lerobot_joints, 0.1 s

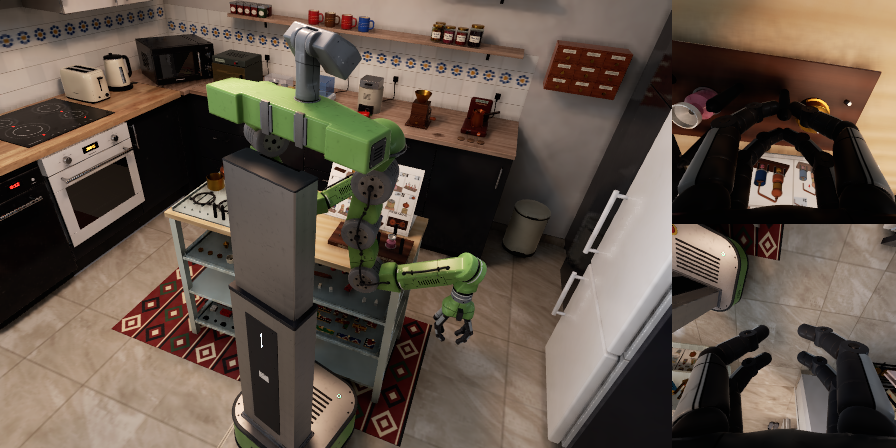R joints 70 -7 6 118 106 156 104, 151 -498 92, -9 -4 -100, 43 -90 0, 31, tips 18 -24 147, 18 23 146, -18 24 147, -18 -24 146. L joints -23 0 29 78 130 135 84, 461 26 84, 2 0 -100, -36 93 -1, 8, tips 18 12 145, 18 -12 145, -18 -5 146, -18 4 146. Torso joints 828. Base. Camera -802 -678 1109, 68 46 -58, 59 -81 6
{"right_j1.pos": 70.4, "right_j2.pos": -7.3, "right_j3.pos": 5.6, "right_j4.pos": 118.4, "right_j5.pos": 106.4, "right_j6.pos": 155.9, "right_j7.pos": 104.2, "right_grip.pos": 25, "right_thumb_x.pos": 18.3, "right_thumb_y.pos": -23.6, "right_thumb_z.pos": 146.5, "right_index_x.pos": 18.4, "right_index_y.pos": 23.4, "right_index_z.pos": 146.3, "right_middle_x.pos": -18.4, "right_middle_y.pos": 23.9, "right_middle_z.pos": 146.8, "right_ring_x.pos": -18.4, "right_ring_y.pos": -23.6, "right_ring_z.pos": 146.4, "left_j1.pos": -23.0, "left_j2.pos": 0.2, "left_j3.pos": 29.0, "left_j4.pos": 77.6, "left_j5.pos": 130.0, "left_j6.pos": 134.6, "left_j7.pos": 83.8, "left_grip.pos": 6, "left_thumb_x.pos": 18.3, "left_thumb_y.pos": 11.7, "left_thumb_z.pos": 144.8, "left_index_x.pos": 18.4, "left_index_y.pos": -11.9, "left_index_z.pos": 144.9, "left_middle_x.pos": -18.4, "left_middle_y.pos": -5.2, "left_middle_z.pos": 145.9, "left_ring_x.pos": -18.4, "left_ring_y.pos": 4.0, "left_ring_z.pos": 146.0, "t1.pos": 828.4, "forward.pos": 0.0, "left.pos": 0.0, "turn_left.pos": 0.0}

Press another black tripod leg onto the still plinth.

{"right_j1.pos": 70.3, "right_j2.pos": -7.3, "right_j3.pos": 5.6, "right_j4.pos": 118.4, "right_j5.pos": 106.4, "right_j6.pos": 155.9, "right_j7.pos": 104.3, "right_grip.pos": 24, "right_thumb_x.pos": 18.3, "right_thumb_y.pos": -23.2, "right_thumb_z.pos": 146.5, "right_index_x.pos": 18.4, "right_index_y.pos": 22.7, "right_index_z.pos": 146.2, "right_middle_x.pos": -18.4, "right_middle_y.pos": 23.8, "right_middle_z.pos": 146.9, "right_ring_x.pos": -18.4, "right_ring_y.pos": -23.9, "right_ring_z.pos": 146.5, "left_j1.pos": -23.1, "left_j2.pos": 0.3, "left_j3.pos": 28.9, "left_j4.pos": 77.5, "left_j5.pos": 130.1, "left_j6.pos": 134.4, "left_j7.pos": 83.9, "left_grip.pos": 6, "left_thumb_x.pos": 18.4, "left_thumb_y.pos": 13.1, "left_thumb_z.pos": 145.1, "left_index_x.pos": 18.4, "left_index_y.pos": -13.1, "left_index_z.pos": 145.1, "left_middle_x.pos": -18.4, "left_middle_y.pos": -6.9, "left_middle_z.pos": 146.1, "left_ring_x.pos": -18.4, "left_ring_y.pos": 5.8, "left_ring_z.pos": 146.1, "t1.pos": 828.4, "forward.pos": -0.1, "left.pos": 0.1, "turn_left.pos": 0.0}
